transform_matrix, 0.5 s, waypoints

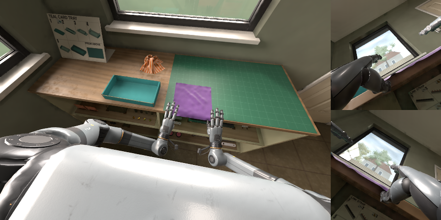R 445 -206 791, 92 16 -34, 35 1 94, 89, tips 18 38 121, 33 141 100, 6 146 108, -21 139 103. L 443 12 793, 92 -18 -34, -35 0 -94, 86, tips 18 -40 121, 33 -138 102, 6 -147 107, -21 -139 102. Base. Head 10 60. Camera 115 11 1418, 49 9 -87, 17 -98 0
right matrix: -0.153 0.348 0.925 0.445 0.987 0.007 0.161 -0.206 0.050 0.937 -0.345 0.791; gripper: 0.089; thumb: 0.018 0.038 0.121; index: 0.033 0.141 0.100; middle: 0.006 0.146 0.108; ring: -0.021 0.139 0.103
left matrix: -0.173 -0.348 0.921 0.443 -0.983 0.003 -0.184 0.012 0.061 -0.938 -0.342 0.793; gripper: 0.086; thumb: 0.018 -0.040 0.121; index: 0.033 -0.138 0.102; middle: 0.006 -0.147 0.107; ring: -0.021 -0.139 0.102
base: 0.000 0.000 0.000
head: 0.175 1.048

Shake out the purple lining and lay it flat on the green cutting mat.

right matrix: -0.153 0.346 0.926 0.446 0.987 0.006 0.161 -0.206 0.050 0.938 -0.342 0.805; gripper: 0.092; thumb: 0.018 0.035 0.121; middle: 0.006 0.146 0.107; ring: -0.021 0.139 0.102
left matrix: -0.173 -0.347 0.922 0.444 -0.983 0.002 -0.184 0.012 0.062 -0.938 -0.342 0.805; gripper: 0.090; thumb: 0.018 -0.036 0.121; index: 0.032 -0.138 0.102; ring: -0.021 -0.139 0.103
base: 0.000 0.000 -0.001
head: 0.172 1.046
